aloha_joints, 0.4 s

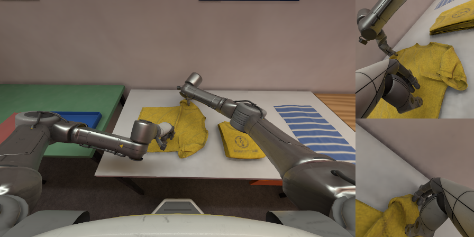R joints 62 19 -61 58 40 -65 53, 803 -74 843, -15 0 -99, 99 -1 -15, 55, tips 13 15 134, 25 87 136, 6 87 135, -12 88 131. L joints 54 49 -90 135 15 -69 77, 462 53 875, 0 0 -100, -83 56 0, 19, tips 16 -33 135, 24 -68 136, 6 -69 136, -11 -68 132. Torso joints 757. Base. Head 0 50. Camera 131 1 1451, 64 0 -77, 0 -100 0
[0.949, 0.860, -1.577, 2.359, 0.262, -1.197, 1.347, 0.18, 0.016, -0.033, 0.135, 0.024, -0.068, 0.136, 0.006, -0.069, 0.136, -0.011, -0.068, 0.132, 1.076, 0.326, -1.056, 1.013, 0.701, -1.139, 0.932, 0.53, 0.013, 0.015, 0.134, 0.025, 0.087, 0.136, 0.006, 0.087, 0.135, -0.012, 0.088, 0.131, 0.757, 0.000, 0.000, 0.000, 0.001, 0.874]

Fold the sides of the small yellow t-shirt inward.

[0.996, 1.001, -1.505, 2.382, 0.381, -1.161, 1.354, 0.25, 0.015, -0.028, 0.135, 0.024, -0.073, 0.136, 0.006, -0.073, 0.136, -0.011, -0.073, 0.132, 1.078, 0.320, -1.058, 0.996, 0.711, -1.137, 0.924, 0.57, 0.012, 0.015, 0.134, 0.025, 0.091, 0.136, 0.006, 0.089, 0.136, -0.012, 0.088, 0.131, 0.756, 0.000, 0.000, 0.000, 0.002, 0.874]
